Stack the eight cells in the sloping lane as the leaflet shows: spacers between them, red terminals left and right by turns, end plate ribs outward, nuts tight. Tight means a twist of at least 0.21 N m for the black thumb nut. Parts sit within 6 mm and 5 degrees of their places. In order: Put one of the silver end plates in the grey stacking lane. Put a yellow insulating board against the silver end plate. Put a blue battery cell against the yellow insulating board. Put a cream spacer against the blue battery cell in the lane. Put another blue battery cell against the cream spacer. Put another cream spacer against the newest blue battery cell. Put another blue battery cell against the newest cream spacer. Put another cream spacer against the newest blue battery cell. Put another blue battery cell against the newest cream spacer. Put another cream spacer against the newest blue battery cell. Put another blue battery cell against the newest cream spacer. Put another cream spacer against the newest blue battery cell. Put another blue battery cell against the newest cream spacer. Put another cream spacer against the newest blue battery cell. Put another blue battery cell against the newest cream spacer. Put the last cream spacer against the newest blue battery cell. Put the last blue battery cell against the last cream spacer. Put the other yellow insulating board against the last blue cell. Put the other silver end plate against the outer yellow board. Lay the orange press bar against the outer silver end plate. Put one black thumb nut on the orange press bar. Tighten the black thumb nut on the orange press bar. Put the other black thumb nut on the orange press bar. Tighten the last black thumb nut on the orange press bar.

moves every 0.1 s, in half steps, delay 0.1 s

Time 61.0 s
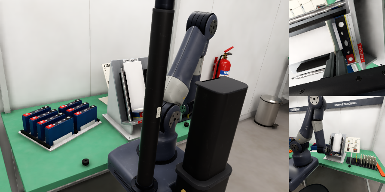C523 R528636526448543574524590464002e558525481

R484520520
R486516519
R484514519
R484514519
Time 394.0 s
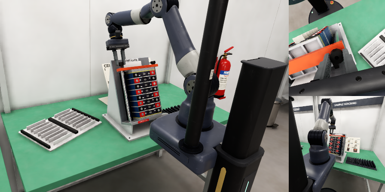C523 R479591549523591466414503449028e524512514

R504500499
hold
hold
R502502499
R503504497
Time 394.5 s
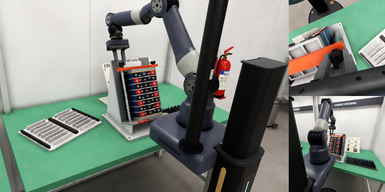C523 R479591549523591466414503449028e524512514

R505504497
R505504497
R505504497
R505504497
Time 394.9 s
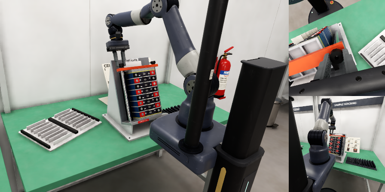C523 R479592549523591466414503449028e524512514

R505506497
R505506497501502498500
R505506497507520491500
R505506497511542482500
R505506497518570474500
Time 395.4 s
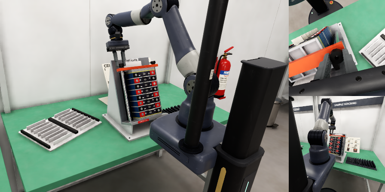C523 R479592549523591467411506455028e524512514

R505506497524590467500
R505504497525598463500
R505504497525602463500
R503504497525604461500
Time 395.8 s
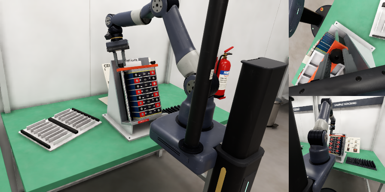C523 R479592549523591467406530515028e524512514

R503504497527604462500
R503504497527600464500
R501504496525602463500
R501504498525602463500
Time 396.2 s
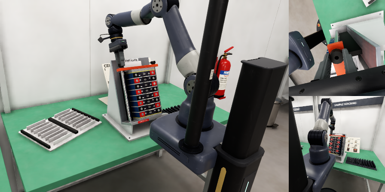C523 R479592549523591467453541579027e524512513

R502504499527602464500
R502504499527604462500
R502504499527602464500
R502504501527600464500
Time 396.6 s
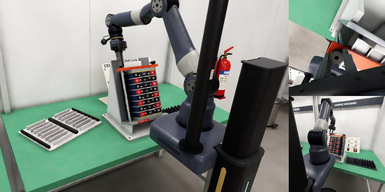C523 R479592549524591467532525591027e524512514

R502504501527602464500
R502504501527602464500
R502504501527602464500
R502504501527602464500
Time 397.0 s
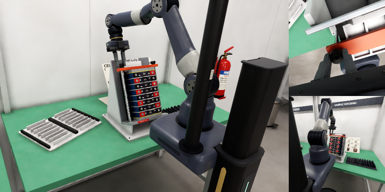C523 R479592549524591467589494546027e524512514

R504506501527604462500
R504504501527602464500
R504504501527602464500
R504504501527602462500
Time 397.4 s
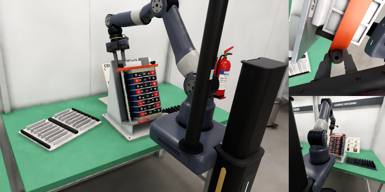C523 R479592549524591466590466471027e524512514

R504504501527600464500
R506504502527604462500
R506504502527602462500
R506504502527602462500
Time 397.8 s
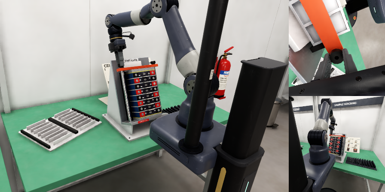C523 R479592549524591466533460415027e524512514

R506504502527598464500
R506504502523580471500
R506504502516558480500
R506504500510532488500
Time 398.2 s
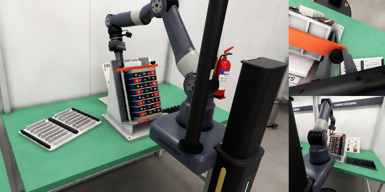C523 R479592549524591466462477411027e524512514

hold
hold
hold
R504502501
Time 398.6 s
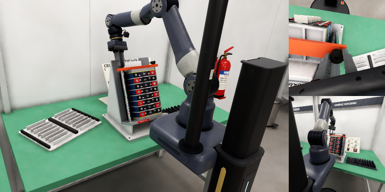C523 R479592549523591466448482416027e524512514

R504500501502500499514
R504500501502500499511
R504500501500496500500
R502498501496480507500
R500498500489458516500
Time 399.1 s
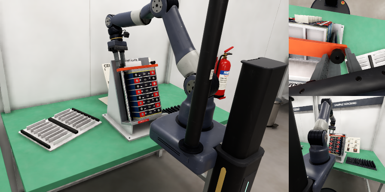C523 R479592549524591466449482416038e524512514

R502496499482430526500
R502498499476410533500
R502498499475402537500
R502498499475400537500
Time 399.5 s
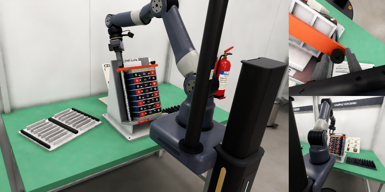C523 R479592549524591467497466406038e524512514

R504498499475400537500
R504498499473398538500
R502498499473400536500
R502498501475400537500
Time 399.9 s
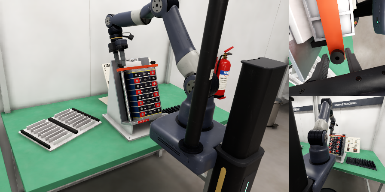C523 R479592549524591467570460440038e524512514

R502500499475400537500
R502500499473400536500
R502498499473400536500
R502498501475400537500
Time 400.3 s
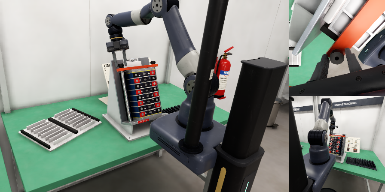C523 R479592549524591467597480513038e524512514

R502498499475398539500
R502500499473400536500
R502500499473398536500
R504500499475400537500
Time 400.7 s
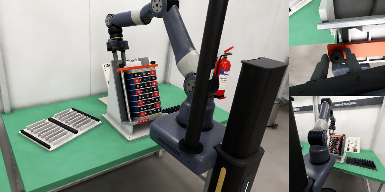C523 R479592549523591467563512577038e524512514

R504498499475400537500
R502500499475400537500
R501500498473398538500
R502498499473400536500
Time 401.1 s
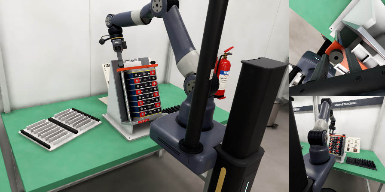C523 R479592549523591467488537592038e524512514

R502498501475400537500
R502498499475400537500
R502498499475400537500
R502498499475398539500
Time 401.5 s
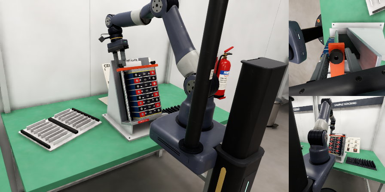C523 R479592549524591467422538549038e524512514

R502498501475400537500
R502498501476404535500
R502500501480422528500
R502500499485442523500
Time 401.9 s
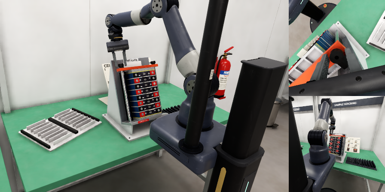C523 R479592549524591467404516475038e524512514

R502498499492470512500
hold
hold
R502500499500500500462
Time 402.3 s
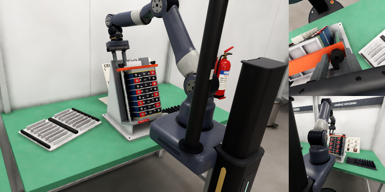C523 R479592549523591467414503449038e524512514

hold
hold
hold
hold
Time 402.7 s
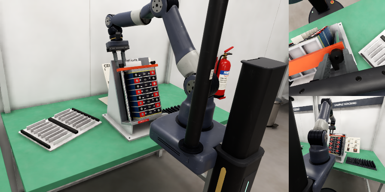C523 R479592549523591467414504449029e524512514

hold
R502500499501504498500
R502500499506520493500
R502500499511542484500
R502500499518570474500
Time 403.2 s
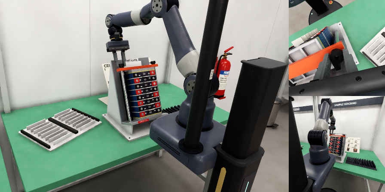C523 R479592549523591467409508459029e524512514

R502500499524590467500
R502500499524598465500
R502500499527600464500
R502500499527602464500
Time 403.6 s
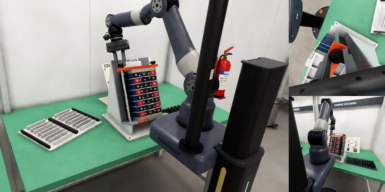C523 R479592549524591467409533525029e524512514

R502500499527602464500
R502500501525600463500
R500500500527600464500
R500500500527600464500
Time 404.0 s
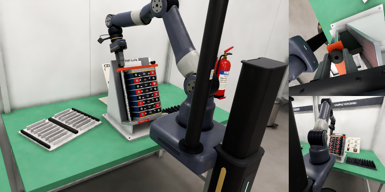C523 R480592549524591467464540584029e524512514

R500500500526600466500
R500500500527600464500
R499500502527602464500
R499500502527600464500
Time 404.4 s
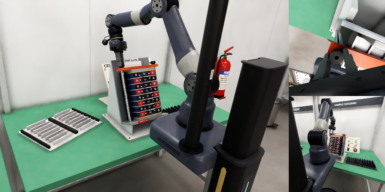C523 R480592549524591466541522589029e524512514

R501500502527600464500
R501500502529600464500
R501500504527600464500
R501500504527602464500
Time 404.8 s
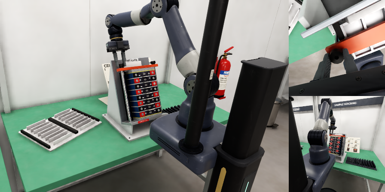C523 R479592548524591466592489537029e524512514

R501500504529600464500
R503500505527598464500
R503500505527600464500
R503500505529600462500
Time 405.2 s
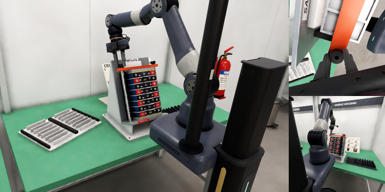C523 R479592548523591466585464461029e524512514

R503500503527600462500
R503498503527602462500
R503498503527600464500
R503498503527600464500
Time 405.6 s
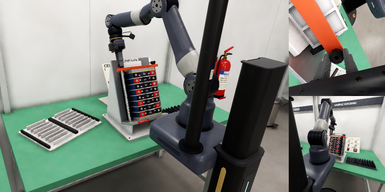C523 R479592549524591466522461411029e524512514

R503498503526596466500
R503498503521582470500
R504498501517558478500
R504498501510530488500
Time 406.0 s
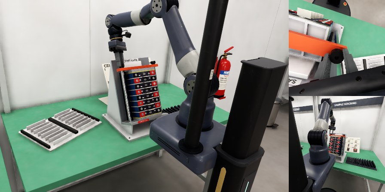C523 R479593549523591466456479413029e524512514

R504498501503510497500
hold
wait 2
R504498501500500500515
R504498501500500500509
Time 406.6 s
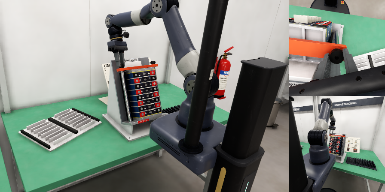C523 R479593549523591466448483416029e524512514

hold
hold
R502498499499496502500
R502498499496478507500
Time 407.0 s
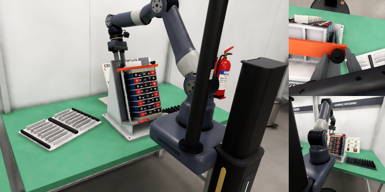C523 R479593549523591466448483416038e524512514

R502498499489456516500
R502500499482430526500
R502500501476410533500
R502498501475402537500
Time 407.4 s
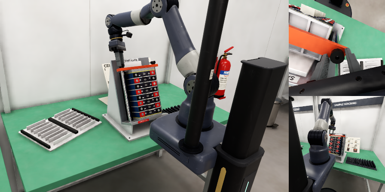C523 R479593549524591467478472407038e524512514

R502498499475400537500
R502498499475400537500
R502500499473398536500
R502500499473400536500
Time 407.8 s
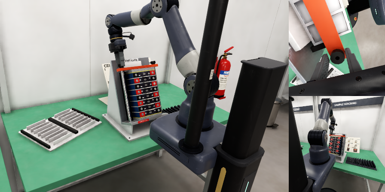C523 R479592549524591467555460427038e524512514

R502498499473402536500
R502498499475402537500
R502498499475400537500
R502498499473398536500
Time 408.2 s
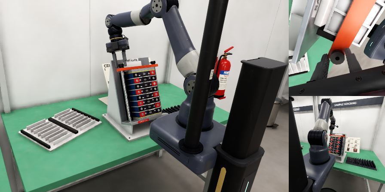C523 R479593549524591467596473493038e524512514

R502498499473400536500
R502498499475402537500
R502498499475400539500
R502500499473398536500
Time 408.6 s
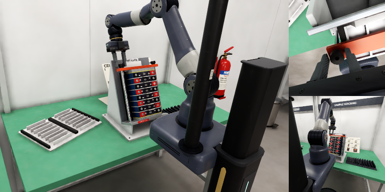C523 R479592549524591467577503564038e524512514

R502500501473398536500
R502498501475400537500
R504498499475400539500
R502498499475398539500
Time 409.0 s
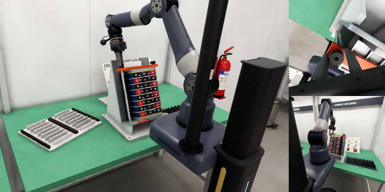C523 R479593549524591467509532594038e524512514

R502498499473398536500
R502498499475400537500
R502500499475400537500
R502498499475402537500
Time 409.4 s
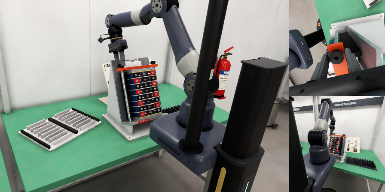C523 R479593549523591467434540563038e524512514

R502498499473398536500
R502498499475398537500
R502500499476406535500
R502498499479422530500
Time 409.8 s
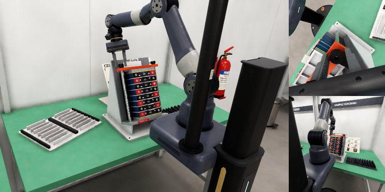C523 R479593549524591467403522492038e524512513

R502498501486442521500
R502498501493470510500
hold
R502498499499500502500
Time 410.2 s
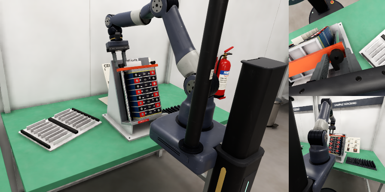C523 R479592549524591467414504449038e524512514

R502498499
R502498499500500500462
hold
hold
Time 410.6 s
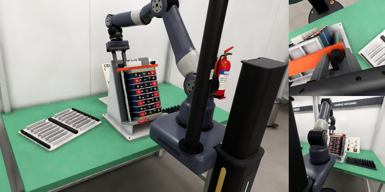C523 R479592549524591467414504449034e524512514

hold
hold
R502500499
R502500499500504500500
R502502499506520493500
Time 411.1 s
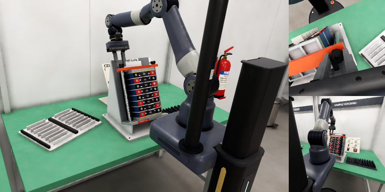C523 R479592549524591467414504449029e524512514

R502502499511544484500
R502502499517570476500
R504502499524590467500
R502502499527598464500
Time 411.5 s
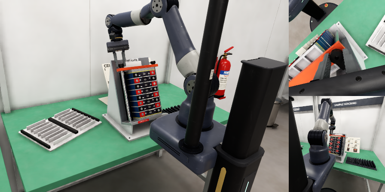C523 R479592549524591467403520486029e524512514

R502502501527602464500
R502502501527602464500
R502502501527602464500
R502502501527602464500
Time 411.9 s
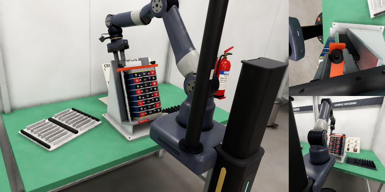C523 R479592549524591466430540559029e524512514

R502502501527604462500
R502502501527602464500
R502502501527600464500
R502502501527602464500
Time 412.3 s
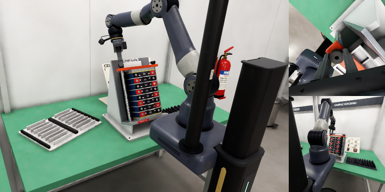C523 R479592549524591466501534594029e524512514

R502502501527602462500
R502502501527602464500
R502502501527602462500
R502502501527600464500
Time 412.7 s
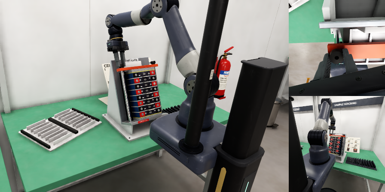C523 R479592549523591466572507569029e524512514

R501500502527604462500
R501500502527602462500
R501502502527600464500
R501500502527602462500
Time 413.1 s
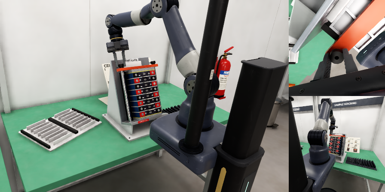C523 R479592548524591466597475500029e524512514

R501500502527602462500
R501500502527602462500
R501500502527600462500
R504500501527600464500
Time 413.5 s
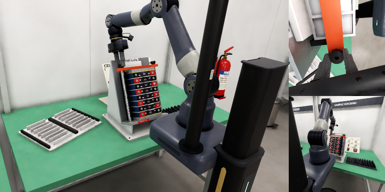C523 R479593549523591466559459430029e524512514

R504500501527600464500
R504500501527602462500
R504500501525596463500
R504500501521578470500
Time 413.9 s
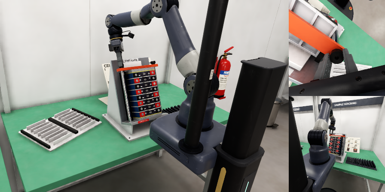C523 R479593549524591466483470406029e524512514

R504500501516556480500
R504500501510532488500
hold
hold
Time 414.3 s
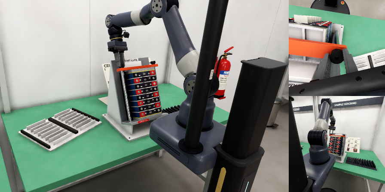C523 R479593549524591466448483416029e524512514

hold
hold
R504500501500498500514
R504500501500498500510
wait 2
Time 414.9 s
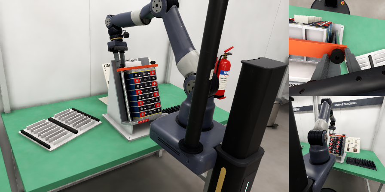C523 R479593549524591466448483416039e524512514

R502498499499496502500
R501498498495480509500
R501498498489458516500
R502498499482430526500
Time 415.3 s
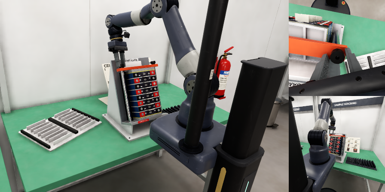C523 R479593549524591467454480413039e524512514

R502498499476410533500
R504498499475402537500
R502500499475402537500
R502498501475400537500
